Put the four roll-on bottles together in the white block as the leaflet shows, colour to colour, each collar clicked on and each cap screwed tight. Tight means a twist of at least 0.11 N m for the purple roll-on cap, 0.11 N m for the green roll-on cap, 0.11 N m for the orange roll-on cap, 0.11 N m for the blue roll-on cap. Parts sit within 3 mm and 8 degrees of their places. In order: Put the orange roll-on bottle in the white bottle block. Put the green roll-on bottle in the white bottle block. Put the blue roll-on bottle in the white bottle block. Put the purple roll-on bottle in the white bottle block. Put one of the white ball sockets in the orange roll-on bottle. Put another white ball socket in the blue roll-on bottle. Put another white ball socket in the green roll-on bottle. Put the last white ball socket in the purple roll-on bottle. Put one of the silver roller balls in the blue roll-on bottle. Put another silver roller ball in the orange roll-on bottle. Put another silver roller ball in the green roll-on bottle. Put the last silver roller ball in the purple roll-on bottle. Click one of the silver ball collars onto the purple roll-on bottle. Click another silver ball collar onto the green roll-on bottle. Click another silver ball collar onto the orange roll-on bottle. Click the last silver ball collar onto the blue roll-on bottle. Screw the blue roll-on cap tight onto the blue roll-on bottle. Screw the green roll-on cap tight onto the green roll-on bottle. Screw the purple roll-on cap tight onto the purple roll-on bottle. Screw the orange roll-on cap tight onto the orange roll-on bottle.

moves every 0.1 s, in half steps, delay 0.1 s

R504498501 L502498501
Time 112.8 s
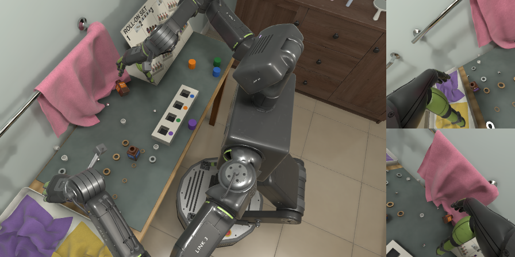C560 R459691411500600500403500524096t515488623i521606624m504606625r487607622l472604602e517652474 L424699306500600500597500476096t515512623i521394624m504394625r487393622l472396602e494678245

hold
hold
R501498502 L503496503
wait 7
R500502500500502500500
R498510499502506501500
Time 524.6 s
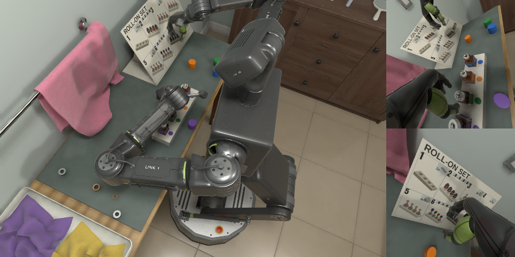C560 R493711488500600499422501563033t515523624i523571625m506571625r490541566l479539560e587660491 L488727405491600498527501404028t515483624i515424625m507457574r490460566l479461560e452689322

L451482475500504500500
L437486463500506500500
L431492455
L431502449500504500500
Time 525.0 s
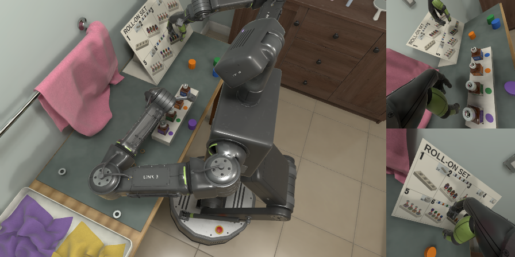C560 R493711487500600499422501563033t515523624i523571625m506571625r490541566l479539560e587660491 L477725399491600498524500403028t515483624i515424625m507457574r490460566l479461560e451686310

L433510447500504500500
L434512444500504500500
L436508444500504500500e518490424
L438506443
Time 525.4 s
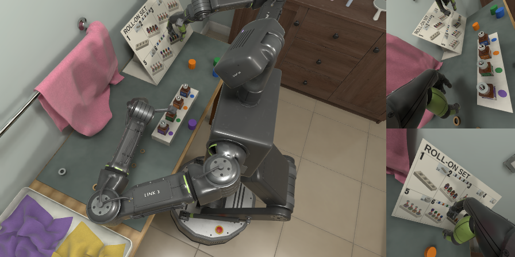C560 R493711487500600499422501563033t515523624i523571625m506571625r490541566l479539560e587660491 L462727387491600498521500402028t515483624i515424625m507457574r490460566l479461560e454686292

L440506443500502500500
L438508443500504500500
L438508445500504500500
L438510443500504500500
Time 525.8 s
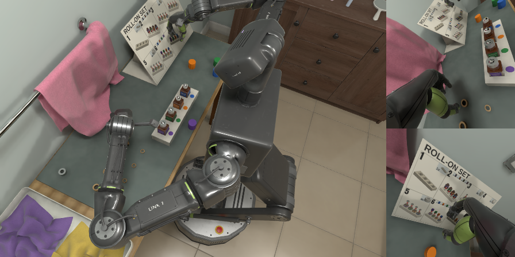C560 R493711487500600499422501563033t515523624i523571625m506571625r490541566l479539560e587660491 L448728375491600499519500402028t515483624i515424625m507457574r490460566l479461560e459684278

L440510443500504500500
L436512444
L434512446500504500500
L434510446e513494481
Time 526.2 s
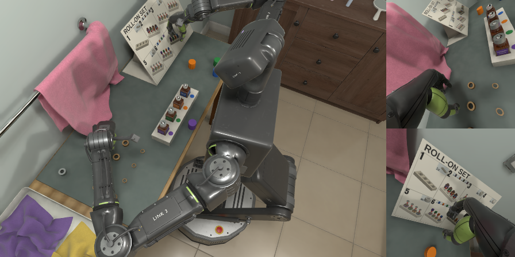C560 R493711487500600499422501563033t515523624i523571625m506571625r490541566l479539560e587660491 L435731364492600499516500401028t515483624i515424625m507457574r490460566l479461560e464684269

L434508446500504500500
L434510446
L436514446499504502500
L439512447499504502500
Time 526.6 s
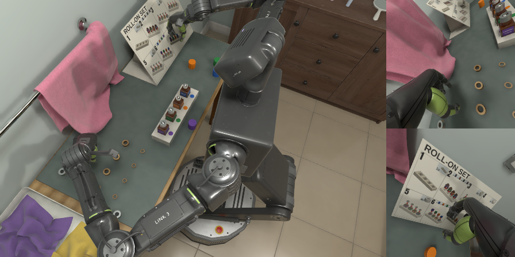C560 R493711487500600499422500563033t515523624i523571625m506571625r490541566l479539560e587659491 L420734352492600499514500401028t515483624i515424625m507457574r490460566l479461560e466684266

L441512448500504500500
L439518457
L433526470499502502500
L433538487
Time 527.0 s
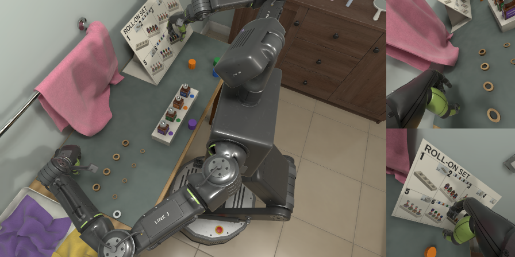C560 R493711487500600500422500563033t515523624i523571625m506571625r490541566l479539560e587659491 L406738342492600500511501401028t515483624i515424625m507457574r490460566l479461560e466686267

L436544500
L441540505
L447532505
L465520501
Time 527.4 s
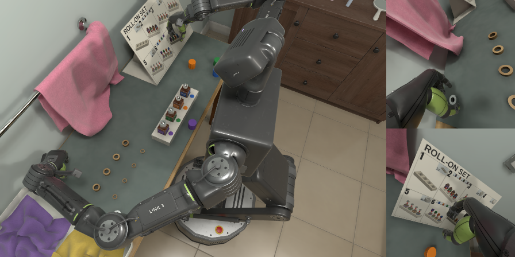C560 R493711487500600500422501563033t515523624i523571625m506571625r490541566l479539560e587659491 L392747342492600500511500401028t515483624i515424625m507457574r490460566l479461560e460690278

L480510499
hold
L499500498500500500500
hold
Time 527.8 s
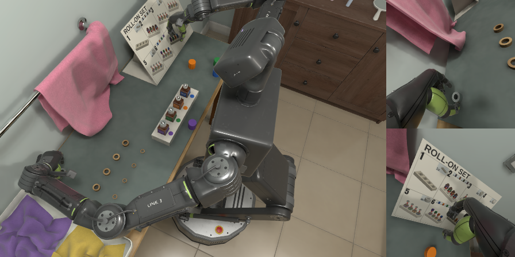C560 R493711487500600499422501563033t515523624i523571625m506571625r490541566l479539560e587659491 L388749342491600499511500401028t515483624i515424625m507457574r490460566l479461560e458692285

hold
hold
L500498500
L498502499
L498504499
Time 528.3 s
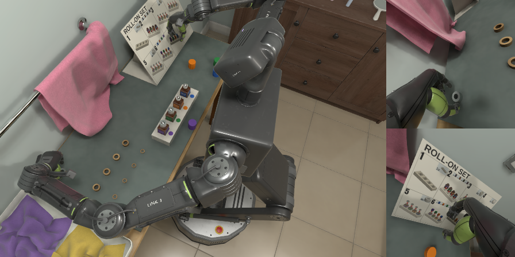C560 R493711487500600499422501563033t515523624i523571625m506571625r490541566l479539560e587659491 L388749342492600499511500401028t515483624i515424625m507457574r490460566l479461560e458692285

L501508498
L501508498
L501508498
L501508498
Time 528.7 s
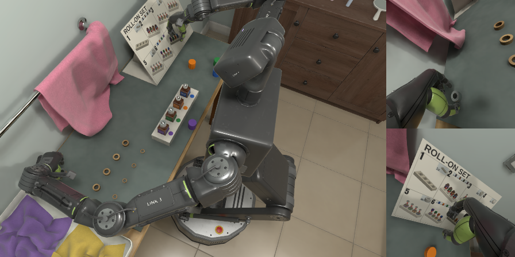C560 R493711487500600499422501563033t515523624i523571625m506571625r490541566l479539560e587659491 L387751342492600499511500401028t515483624i515424625m507457574r490460566l479461560e457693287

L501508498e498498501
L499508498
L499506496
hold
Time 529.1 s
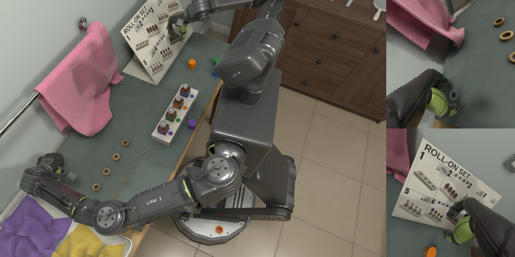C560 R493711487500600499422501563033t515523624i523571625m506571625r490541566l479539560e587660491 L387753342492600499511500401028t515483624i515424625m507457574r490460566l479461560e457693287

hold
hold
L504498499
L509498498
hold
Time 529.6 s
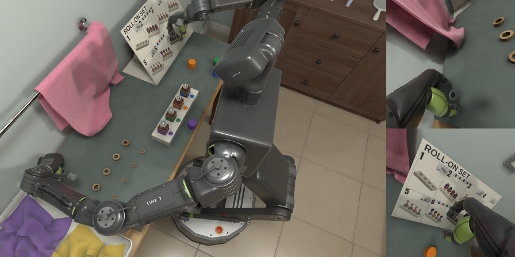C560 R493711487500600499422501563033t515523624i523571625m506571625r490541566l479539560e587660491 L387754342492600499511500401028t515483624i515424625m507457574r490460566l479461560e457693287

hold
hold
Lt500495500i500505500
hold
Li500505500
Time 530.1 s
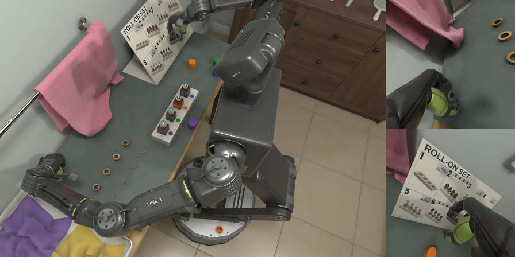C560 R493711487500600499422501563033t515523624i523571625m506571625r490541566l479539560e587660491 L388754342492600499511500401027t515482624i515425625m507457574r490460566l479461560e458693286

Lt499496500i500505500
Lt499496500i500505500
Lt500496500i500505500
Lt500496500i500505500
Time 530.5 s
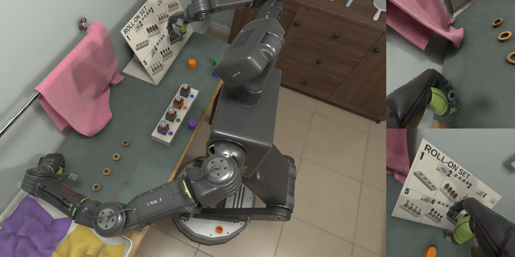C560 R493711487500600499422501563033t515523624i523571625m506571625r490541566l479539560e587660491 L388754342492600499511500401018t515477624i515432625m507457574r490460566l479461560e458693286

Lt500495500i500505500
Lt500498500i500503500
Lt501494498i501506498r500500499l500500499
Lt501488497i502512496m500500497r500500497l500500497
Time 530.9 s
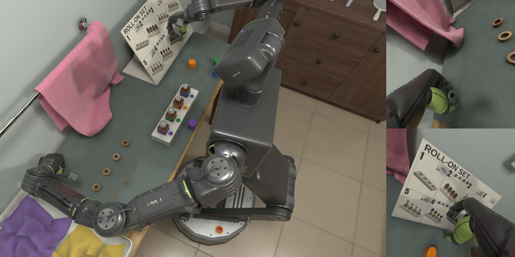C560 R493711487500600499422501563033t515523624i523571625m506571625r490541566l479539560e587660491 L388754342492600499511500401014t515474625i515435626m507457574r490460566l479461560e458693286

Lt502482495i503517494l501500497
Lm500500497r500500497
Lm500500497r500500497l501499498
Lm500500497l500500498
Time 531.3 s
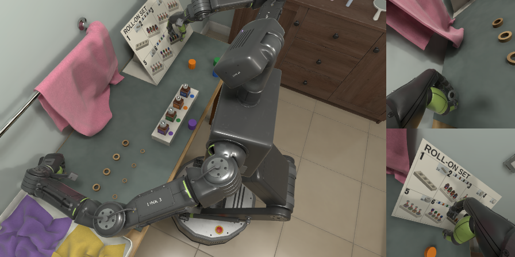C560 R493711487500600499422501563033t515523624i523571625m506571625r490541566l479539560e587660491 L388754342492600499511500401012t515473624i515436625m507457571r490460563l479461557e458693286

Lm500500497r500500497l500500498
Lm500500497r500500497l500500498
hold
Lm500500497r500499497l500499498
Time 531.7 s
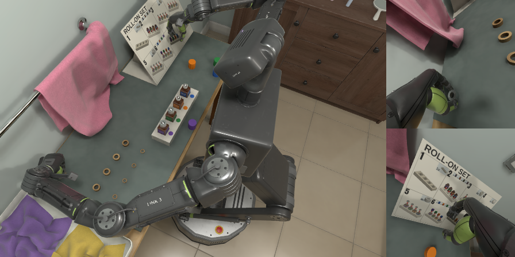C560 R493711487500600499422501563033t515523624i523571625m506571625r490541566l479539560e587660491 L388754342492600499511500401012t515473624i515436625m507456566r491460559l479460554e458693286

hold
hold
Lm500499498r499499499l500499499
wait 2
L503490497r500499499l500499499
L507480496
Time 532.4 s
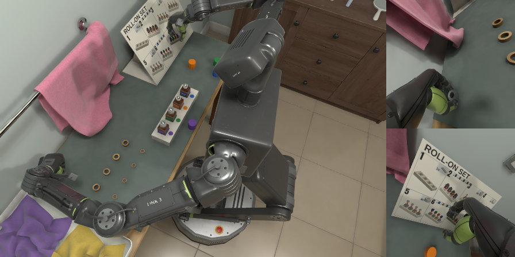C560 R493711487500600499422501563033t515523624i523571625m506571625r490541566l479539560e587660491 L388754342492600499511500401012t515473624i515436625m507456563r490458557l478459552e458693286

L512464495
L520452495
L534450503
L551454511
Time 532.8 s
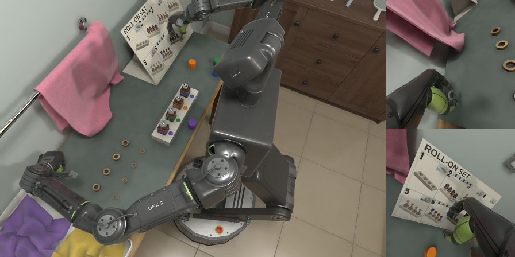C560 R493711487500600499422501563033t515523624i523571625m506571625r490541566l479539560e587660491 L391746341491600499511500401012t515473624i515436625m507455563r490458556l478458551e459691281

L559464518
L564474523e516482463
L564476523
L563472519
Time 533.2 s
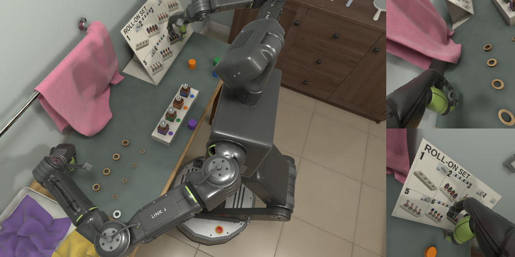C560 R493711487500600499422501563033t515523624i523571625m506571625r490541566l479539560e587660491 L404739346491600499511500401012t515473624i515436625m507455563r490458556l478458551e462687272

L564470517
L563472519
L562472522
L559472526
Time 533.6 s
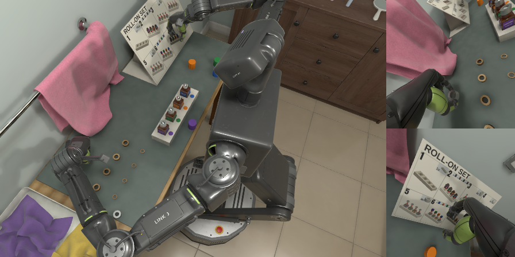C560 R493711487500600499422501563033t515523624i523571625m506571625r490541566l479539560e587660491 L418733350491600499511500401012t515473624i515436625m507455563r490458556l478458551e466684266

L559482536
L557492544500498500500
L551496549500496500500
L547494549e484494523
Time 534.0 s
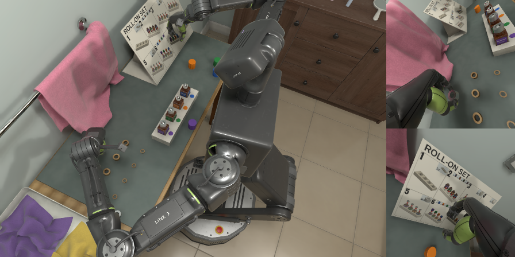C560 R493711487500600499422501563033t515523624i523571625m506571625r490541566l479539560e587660491 L430730359491600499512500401012t515473624i515436625m507456563r490458556l478458551e466683266

L547494549500496500500
L551492550
L551492550500496500500
L551492550
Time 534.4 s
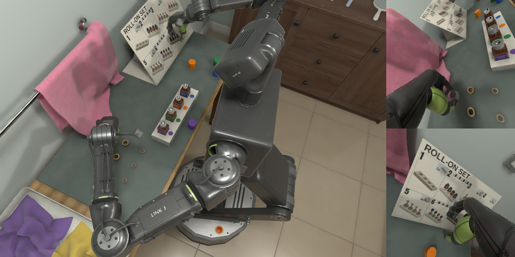C560 R493711487500600499422501563033t515523624i523571625m506571625r490541566l479539560e587660491 L440729370491600499515500401012t515473624i515436625m507455563r490458556l478458551e462682272

L551494550502496501500
L549496550
L550494552501496498500
L550492552e478498560
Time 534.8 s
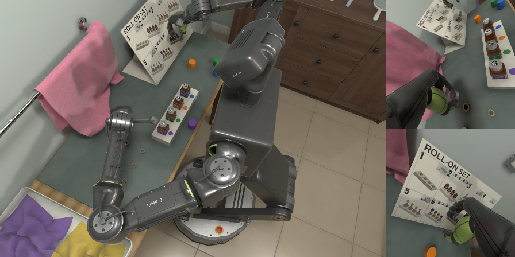C560 R493711487500600499422501563033t515523624i523571625m506571625r490541566l479539560e587660491 L451728382491600499517500402012t515473624i515436625m507456563r490458556l478458551e457683281

L550492554500496500500
L552494553
L555494551502496501500
L555494550
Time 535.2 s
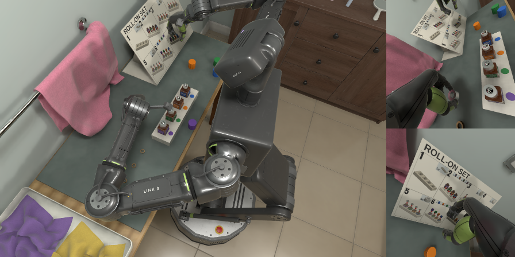C560 R493711488500600499422501563033t515523624i523571625m506571625r490541566l479539560e587660491 L462727394492600498520500402012t515473624i515436625m507455563r490458556l478458551e453684295

L553492549500498500500
L551492550500496500500
L548492552
L549494550500496500500e503494577
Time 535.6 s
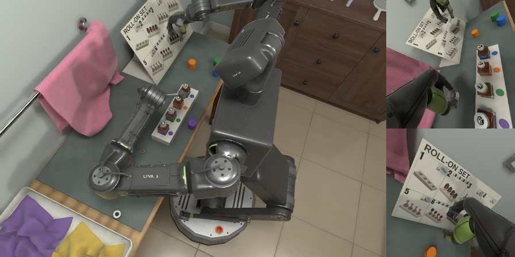C560 R493711487500600499422501563033t515523624i523571625m506571625r490541566l479539560e587660491 L473726406492600498523500403012t515473624i515436625m507456563r490458556l478458551e451685311

L548496546
L551498542501496502500
L559500536
L565502529500496500500
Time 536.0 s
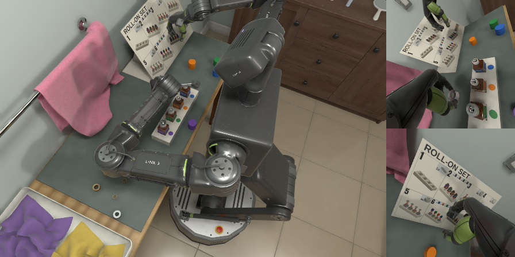C560 R493711488500600499422501563033t515523624i523571625m506571625r490541566l479539560e587660491 L484725416491600498525500403012t515473624i515436625m507455563r490458556l478458551e452684326

L560502524
L550504521500498500500
L532508512
L515508506
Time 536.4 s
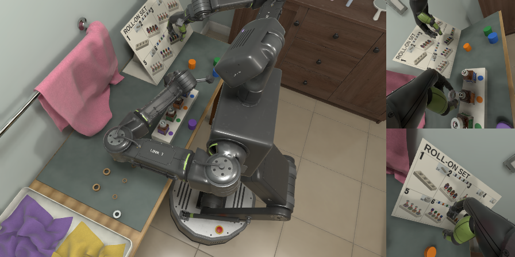C560 R493711488500600499422501563033t515523624i523571625m506571625r490541566l479539560e587660491 L496727422492600497527500404012t515473624i515436625m507456563r490458556l478458551e456686339

L506508500
L502508499
L501508498t503483495r500499500
L498506499
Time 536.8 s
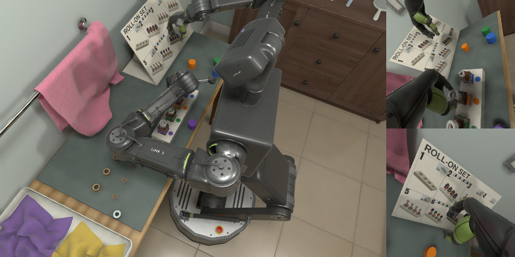C560 R493711487500600499422500563033t515523624i523571625m506571625r490541566l479539560e587660491 L497729422491600497527500404012t515473624i515436625m507456563r490458556l478458551e457687341

L500506500
L501504498
hold
hold
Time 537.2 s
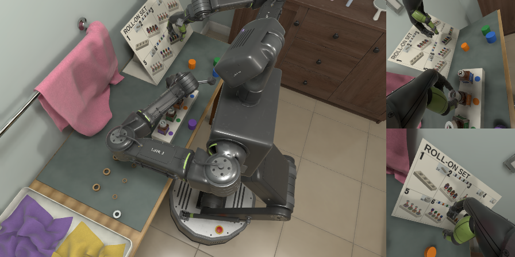C560 R493711487500600499422501563033t515523624i523571625m506571625r490541566l479539560e587660491 L497730422491600497527500404012t516472624i515436625m507455563r490457556l478458551e457688341

hold
L501500496504500501500
L503500495508500500500
L503500495508500500500
L502500494508500502500
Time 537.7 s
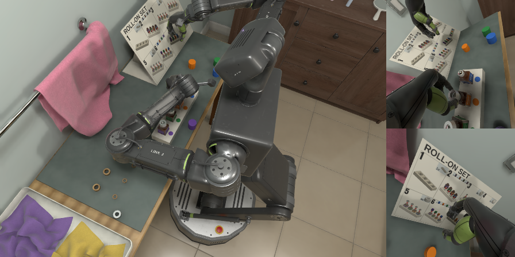C560 R493711488500600499422501563033t515523624i523571625m506571625r490541566l479539560e587660491 L497731422491600501527503404012t516472624i515436625m507456563r490457556l478458551e457689340

L501500498
hold
hold
hold
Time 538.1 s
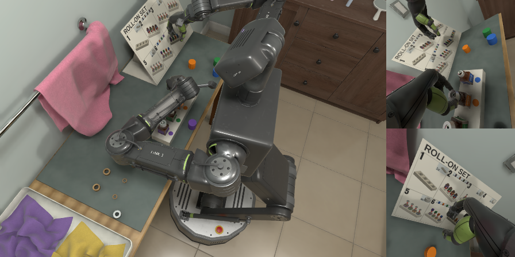C560 R493711487500600499422501563033t515523624i523571625m506571625r490541566l479539560e587660491 L497731422490599504527506404012t516472624i515436625m507456563r490457556l478458551e457690339

L499500496
hold
Lt500484495
hold
hold
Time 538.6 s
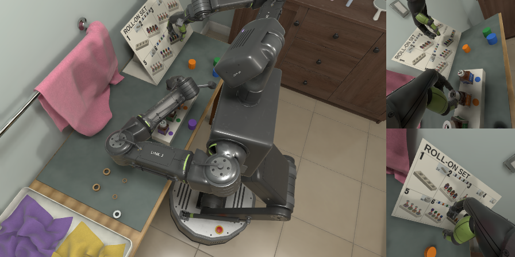C560 R493711487500600499422501563033t515523624i523571625m506571625r490541566l479539560e587660491 L497731422490599504527506404012t516472624i515436625m507455563r490457556l478458551e457690339

L501500498t502478493i503521492
L501504498t503477493i504522492
L501506496
L501506496
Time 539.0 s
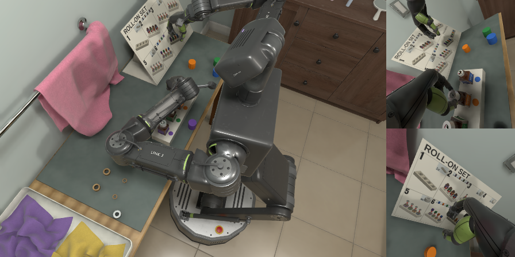C560 R493711487500600499422501563033t515523624i523571625m506571625r490541566l479539560e587660491 L497732422490599504527506404011t515472624i515436625m507456563r490457556l478458551e457691338

L501506498
L501506498
L501506498
L501506498
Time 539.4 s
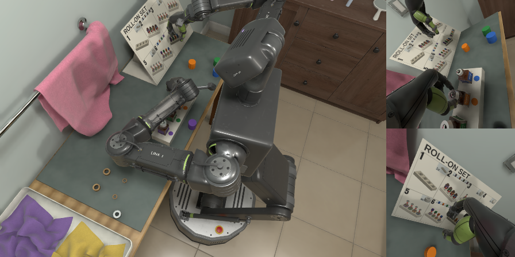C560 R493711487500600499422501563033t515523624i523571625m506571625r490541566l479539560e587660491 L497733422491599503527506404011t514472624i518436625m507456563r490457556l478458551e457692338

L501506498t505477492i501523491
L501506498
L501506498
L499508498
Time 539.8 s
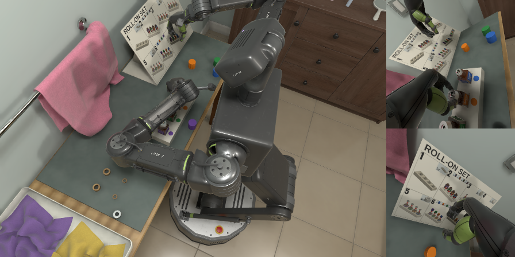C560 R493711487500600499422500563033t515523624i523571625m506571625r490541566l479539560e587660491 L497734422490599504527506404011t514471624i515436625m507456563r490457556l478458551e457692338

hold
L499510496498500499500
hold
L499512498496500499500
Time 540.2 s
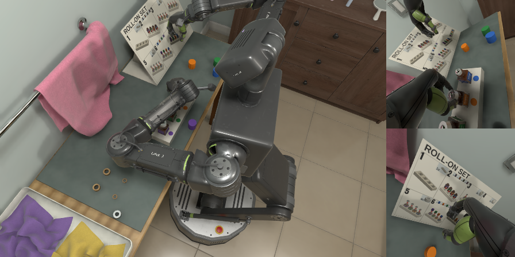C560 R493711487500600499422500563033t515523624i523571625m506571625r490541566l479539560e587660491 L497734422490599504527506404011t514471624i515436625m507456563r490457556l478458551e457692338

hold
L499510496498502499500
L499510496
L501498498500500500500
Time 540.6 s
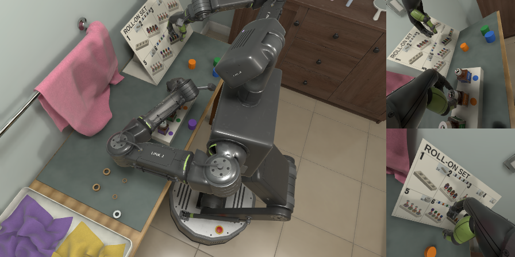C560 R493711487500600499422500563033t515523624i523571625m506571625r490541566l479539560e587660491 L497734422491600503526505404011t514471624i515436625m507456563r490457556l478458551e457692338

hold
hold
hold
hold
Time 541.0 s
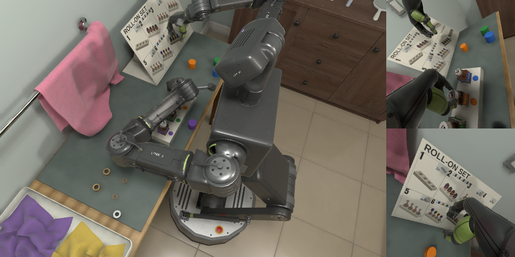C560 R493711488500600499422501563033t515523624i523571625m506571625r490541566l479539560e587660491 L497734422491600503526505404011t515472624i515437625m507456563r490457556l478458551e457692338

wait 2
L501498498
L501496498
L501494498
L500490500
